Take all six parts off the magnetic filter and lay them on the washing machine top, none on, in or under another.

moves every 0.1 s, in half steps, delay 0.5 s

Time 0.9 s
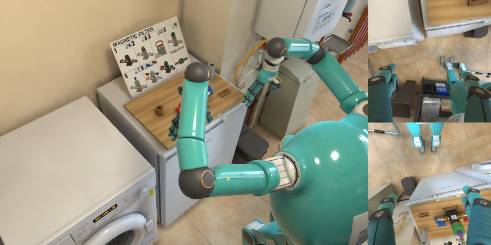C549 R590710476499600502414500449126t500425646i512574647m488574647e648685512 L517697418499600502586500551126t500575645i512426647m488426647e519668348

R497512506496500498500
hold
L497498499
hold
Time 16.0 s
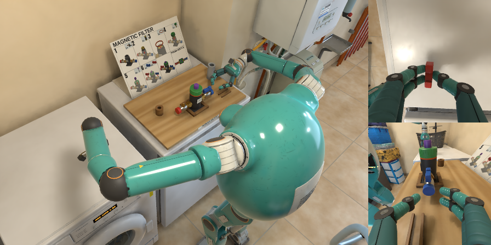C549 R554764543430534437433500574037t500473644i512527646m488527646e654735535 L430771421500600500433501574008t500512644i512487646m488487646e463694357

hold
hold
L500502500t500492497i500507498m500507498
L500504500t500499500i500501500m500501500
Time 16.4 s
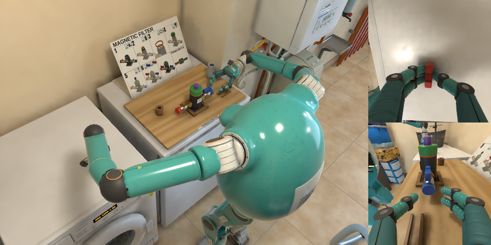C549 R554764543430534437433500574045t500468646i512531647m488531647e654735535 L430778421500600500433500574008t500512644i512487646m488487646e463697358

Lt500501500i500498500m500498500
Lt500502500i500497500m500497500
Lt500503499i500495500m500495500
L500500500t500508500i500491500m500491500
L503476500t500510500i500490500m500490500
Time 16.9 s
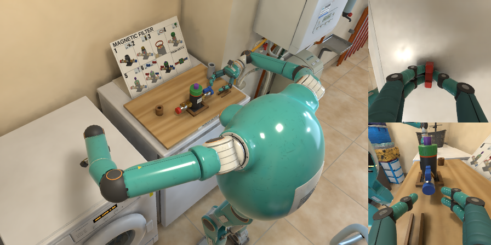C549 R554764543430534437433500574046t500468646i512531647m488531646e654735535 L430778421500600500433500574009t500513645i512487647m488486647e463697358

L503448503t500507501i500490501m500490501
L507420512i500497500m500497500
L519408520
L536416538i500502500m500502500e499468508
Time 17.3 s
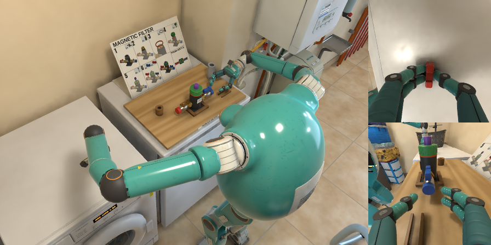C549 R554764543430534437433500574046t500468646i512531647m488531646e654735535 L430778421500600500433500574017t500517645i512483646m488483646e462697358

L553430552
L562450563
L568464571
L572476576
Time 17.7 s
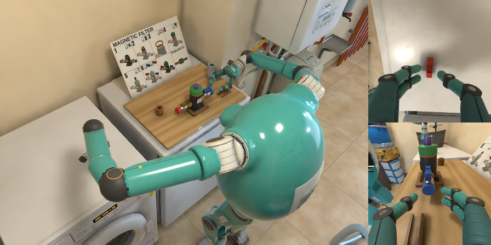C549 R554764543430534437433500574046t500468646i512531647m488531646e654735535 L432766423500600500433500574032t500524645i512475647m488475647e463691357

L573478577
L573476577
L572474576
L575474576
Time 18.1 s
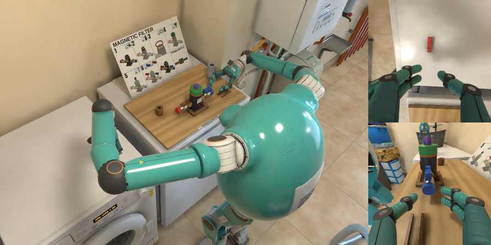C549 R554764543430534437433500574046t500468646i512531647m488531646e654735535 L443752434500600500433500574030t500524646i512477647m488477647e461689364

L575476576
L573478574e501498587
L572478573
L573476574502500499500
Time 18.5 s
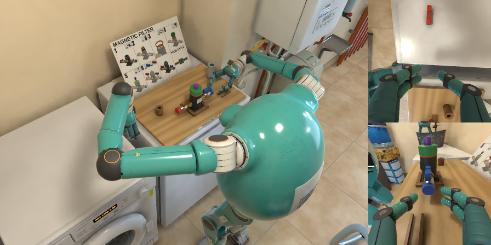C549 R554764543430534437433500574046t500468646i512531647m488531646e654735535 L459747451500600500433500574030t500524646i512477647m488477647e457692379

L572480576
L570476574
L573474574
L575476573
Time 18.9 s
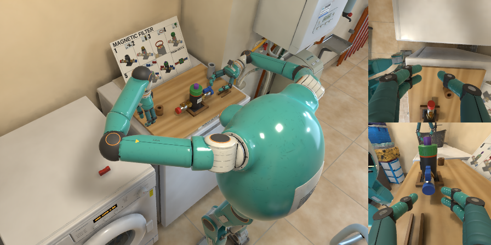C549 R554764543430534437433500574046t500468646i512531647m488531646e654735535 L477740469500600500433500574030t500524646i512477647m488477647e457692398

L573478574e542464587
L572480576e548458582
L570478574
L573482574
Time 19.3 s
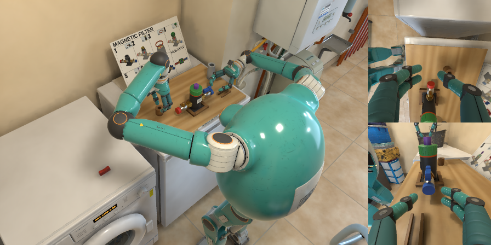C549 R554764543430534437433500574046t500468646i512531647m488531646e654735535 L490736483500600500433500574030t500524646i512477647m488477647e462691418

L575488573
L576492572
L578494571
L579500572
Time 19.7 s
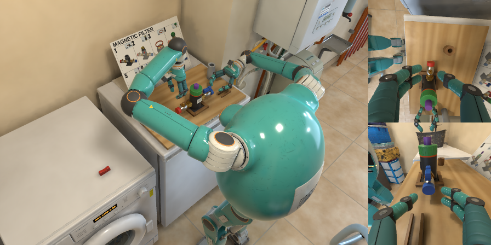C549 R554764543430534437433500574046t500468646i512531647m488531646e654735535 L508731501500600500433500574030t500524646i512477647m488477647e473685437

L575506570
L565524558
L550542542
L529556526
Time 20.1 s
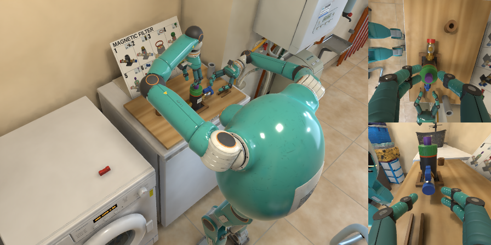C549 R554764543430534437433500574046t500468646i512531647m488531646e654735535 L523729515500600499433501574030t500524646i512477647m488477647e489682453

L513560513
L504558505
L501550502
L500530500
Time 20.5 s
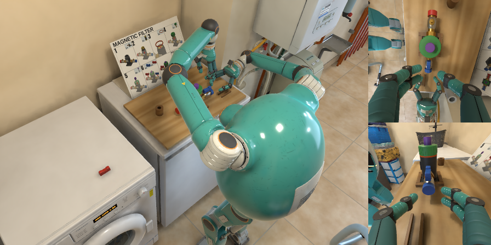C549 R554764543430534437433500574046t500468646i512531647m488531646e654735535 L538732528500600499433501574030t500524646i512477647m488477647e506684463

hold
L500500500
hold
R499502498 L500504500
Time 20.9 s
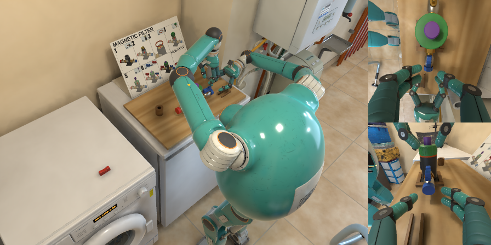C549 R554764543430534437433500574046t500468646i512531647m488531646e654735535 L541746531500600500433500574030t500524646i512477647m488477647e507690464

R491506489 L502520499
R482510478500502500500e502504499 L502536496500502500500
R481510477500504500500e502504499 L502542496500504500500
R482508481 L499538498
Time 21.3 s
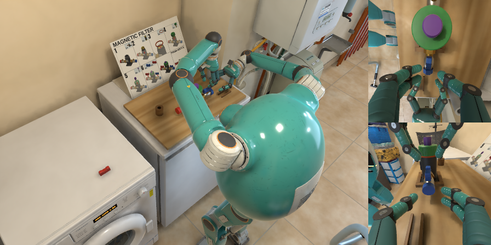C549 R554764543430534437433500574046t500468646i512531647m488531646e654735535 L541747531500600500433500574030t500524646i512477647m488477647e507691464

R485506484 L502530499
R486508486 L502526499
R491504492 L500514500
hold
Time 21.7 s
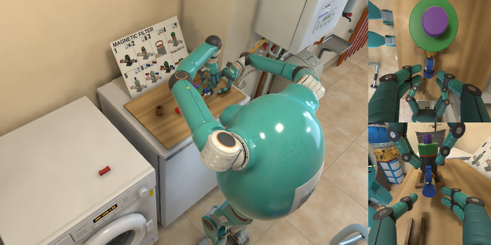C549 R551766539429534438434500575046t500468646i512531647m488531646e654736534 L541754530500600500434500575030t500524646i512477647m488477647e506695464

hold
Rt500505500i500496500m500496500 Lt500496500i500504500m500504500
Ri500495500m500495500 Lt500495500i500505500m500505500
Rt500506500i500495500 Lt500495500i500505500m500505500
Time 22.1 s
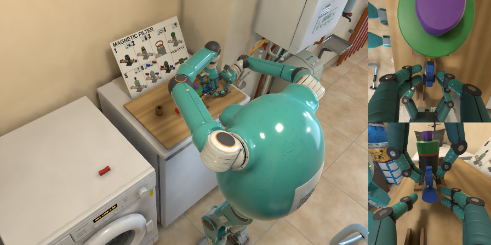C549 R548767537429534438434500575046t500468646i512531647m488531646e653737534 L541759530500600500434500576030t500524646i512477647m488477647e506697464

Rt500506500i500495500m500495500 Lt500495500i500505500m500505500
Rt500506500i500495500m500495500 Lt500495500i500505500m500505500
Rt500506500i500495500 Lt500495500i500505500m500505500
Rt500501500i500495500m500495500 Lt500495500i500505500m500505500
Ri500495500m500496500 Lt500495500i500505500m500505500
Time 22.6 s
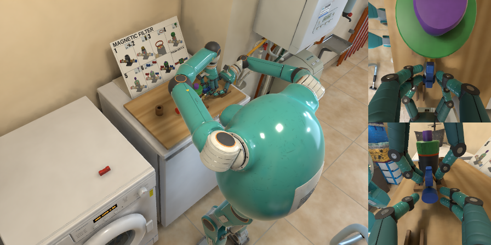C549 R548767537429534438434500575036t500473646i512526647m488527646e653737534 L541759530500600500434500576021t500519645i512482647m488481647e506697464

Rt500502499i500499500m500501500 Lt500499500i500501500m500501500
Rt500510497i500496498m500497499 Lt500493497i500505498m500505498
Rt500516494i500491496m500492497 Lt500487494i500510496m500510496
Rt500520493i500487496m500487496 Lt500482491i500514494m500513494
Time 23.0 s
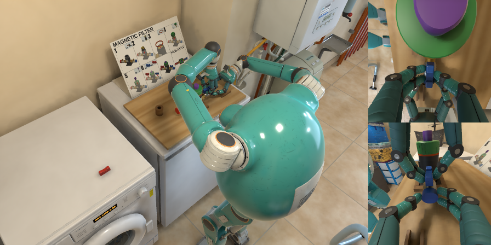C549 R548767537429534439434500576028t500476646i512520647m488521647e653737534 L541758530500600500434500576011t500515646i512487647m488486647e506697464

Ri500487496 Lt500483492i500513494
Lt500483492i500514494m500513494
L500498500m500513495
L500494500
L500492500
L500490500
L502488499
L502486499
L502482499
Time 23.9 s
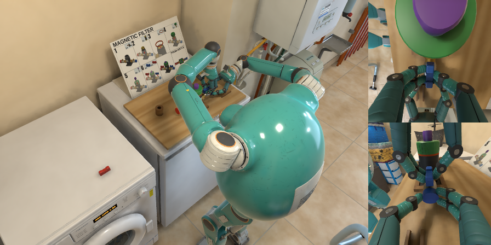C549 R548767537429534438434500575024t500479645i512520646m488521646e653737534 L541758530500600500434500575008t500513645i512488646m488488646e506697464

L500482500
L500472500
L500464500
L500474500
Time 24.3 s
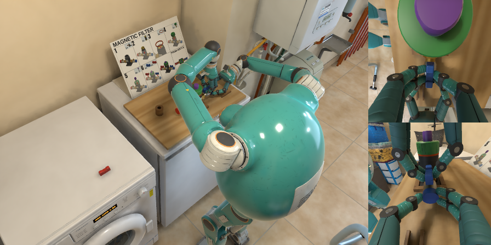C549 R548767537429534438434500575024t500479645i512520646m488521646e653737534 L541756530500600500434500576008t500513645i512488647m488488647e506696464

hold
hold
Rt500512496i500490497m500490497 L500474500
R501500502t500504499i500497499m500497499 L499444498
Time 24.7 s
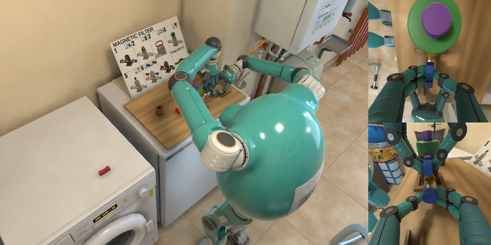C549 R548767537429534438434500575024t500479645i512520646m488521646e653737534 L541751530500600500434500576008t500513645i512488647m488488647e506693464

Rt500499500i500501500m500501500 L493416495
Rt500498500i500502500m500502500 L487408487
Rt500497500i500503500m500503500 L465422467
Rt500496500i500504500m500504500 L442446444
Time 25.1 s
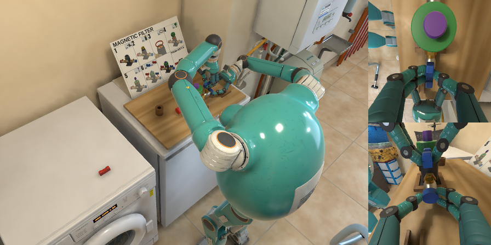C549 R548767537429534438434500575025t500479645i512520646m488521646e653737534 L541746530500600500434500575008t500513645i512488647m488488647e506691464

Rt500488500i500512500m500512500 L428474430
R503498500t500488500i500512500 L424492425e412508440
R516490507m500508500 L424502425
R533480515 L423504424
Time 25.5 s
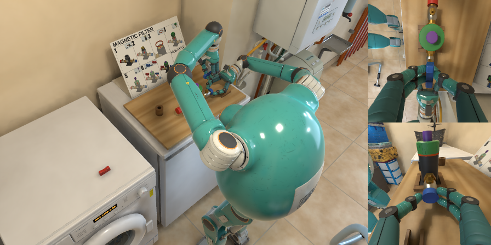C549 R549767537429534438434500575030t500476646i512523647m488524647e653737534 L536729525500600501435500576008t500513645i512488647m488488647e502681461

R542474517 L424506425
R544474519 L424510425
R542474517 L425514427
R545474517 L425518427
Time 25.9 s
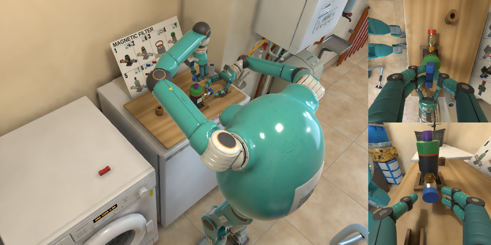C549 R550766538429534439434500576052t500465646i512534647m488534647e654737534 L521727511500600501434499575008t500513645i512488647m488488647e483682448

R546472519 L425522427
R544472519 L425524427
R541474518e523472500 L425526427
R534482514 L426524428
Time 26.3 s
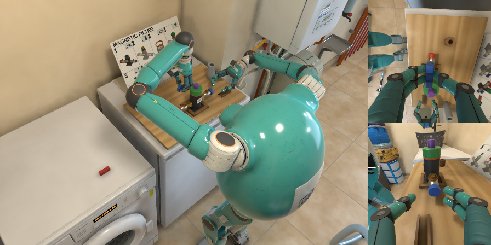C549 R560760542429535439435500576054t500464646i512535647m488535647e661732534 L503729493500600501434500576008t500513645i512488647m488488647e469684431

R519488508 L426524428
L425526427
R500500500 L425526427
L425524427498500501500
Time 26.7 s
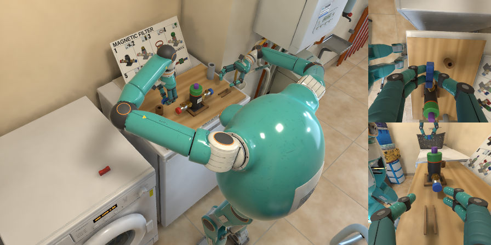C549 R570754546429535439435500576054t500464646i512535647m488535647e667727533 L487735477500600501434500576008t500513645i512488647m488488647e460687411

L424524425
L425526427
L425526427
L425524427
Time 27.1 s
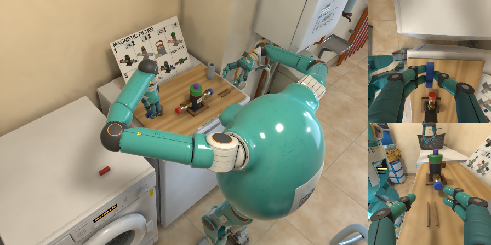C549 R571753546429534439434500576054t500464646i512535647m488535647e668725533 L473739464501600501434500576008t500513645i512488647m488488647e457689391

L428524427
L427524426
L425524427
L425524427
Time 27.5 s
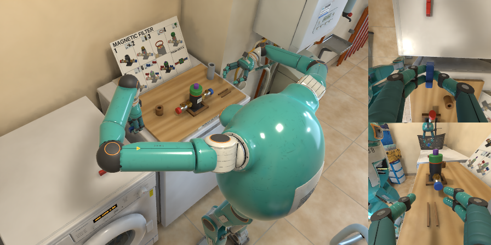C549 R571753546429534438434500575054t500464646i512535647m488535647e668725533 L456745448500600500434500575008t500513645i512488647m488488647e459688373

L425524427
L425524427
L426526428
L430530433
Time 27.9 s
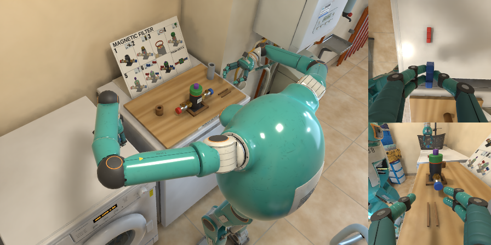C549 R571753546429534438434500575054t500464646i512535647m488535647e668725533 L438751430500600500434500576008t500513645i512488647m488488647e462686361

L446542446e500504497
L465554467
L482562484
L495566494
